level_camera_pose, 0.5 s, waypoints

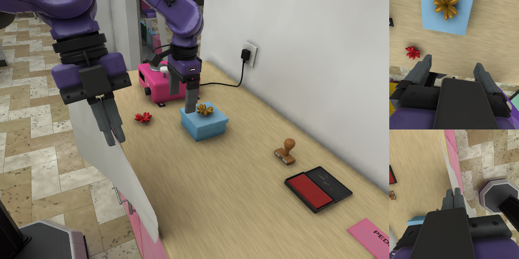R -114 261 318, 26 94 -21, -88 14 -46, 6. L -12 355 607, 0 100 0, 47 0 -88, 94. Camera 517, 4 60 80, 100 -7 0
R472565330526594479412514454006 L497589402500600500547500412094

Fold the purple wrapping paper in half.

R472565330526594479412513454000
